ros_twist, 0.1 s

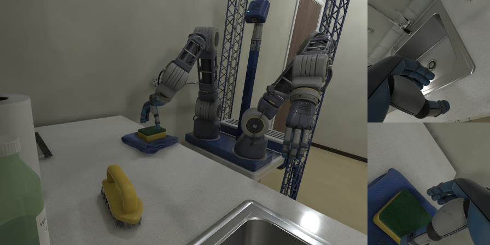R 614 -81 987, 0 0 -100, 6 -100 0, 78, tips 13 -6 104, 18 84 106, 3 85 106, -11 85 102. L 559 407 1048, 0 0 -100, -94 -35 0, 40, tips 13 -13 105, 18 -66 105, 3 -66 105, -11 -66 102. Camera 1083 568 1245, -68 -67 -30, -72 69 7

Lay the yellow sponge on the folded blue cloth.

right_twist: {linear: {x: 0.031, y: -0.153, z: 0.127}, angular: {x: 0.00, y: 0.00, z: 0.00}}
right_gripper: {position: 0.078}
right_thumb: {thumb_x: 0.000, thumb_y: 0.000, thumb_z: 0.000}
right_index: {index_x: 0.000, index_y: 0.000, index_z: 0.000}
right_middle: {middle_x: 0.000, middle_y: 0.000, middle_z: 0.000}
right_ring: {ring_x: 0.000, ring_y: 0.000, ring_z: 0.000}
left_twist: {linear: {x: 0.000, y: 0.000, z: 0.000}, angular: {x: 0.00, y: 0.00, z: 0.00}}
left_gripper: {position: 0.040}
left_thumb: {thumb_x: 0.000, thumb_y: 0.000, thumb_z: 0.000}
left_index: {index_x: 0.000, index_y: 0.000, index_z: 0.000}
left_middle: {middle_x: 0.000, middle_y: 0.000, middle_z: 0.000}
left_ring: {ring_x: 0.000, ring_y: 0.000, ring_z: 0.000}
